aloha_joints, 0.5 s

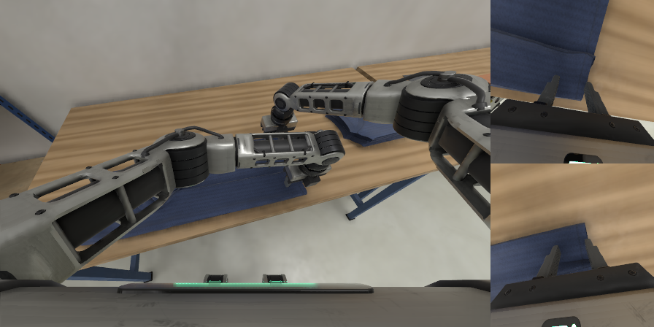R joints 81 17 -108 62 86 -59 -146, 571 -108 836, 17 4 -98, 25 -97 0, 48. L joints 62 -18 -91 62 53 -86 98, 385 -164 836, 17 4 -98, 26 -97 1, 48. Torso joints 451. Base. Head 0 54. Camera 113 0 1314, 58 0 -81, 0 -100 0
[1.089, -0.322, -1.594, 1.089, 0.930, -1.497, 1.713, 0.44, 1.408, 0.304, -1.888, 1.081, 1.495, -1.026, -2.546, 0.43, 0.451, 0.000, 0.000, 0.000, 0.000, 0.949]

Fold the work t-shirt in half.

[1.072, -0.336, -1.603, 1.050, 0.921, -1.475, 1.697, 0.44, 1.383, 0.288, -1.887, 1.043, 1.489, -1.012, -2.561, 0.43, 0.451, 0.000, 0.000, 0.000, 0.001, 0.949]
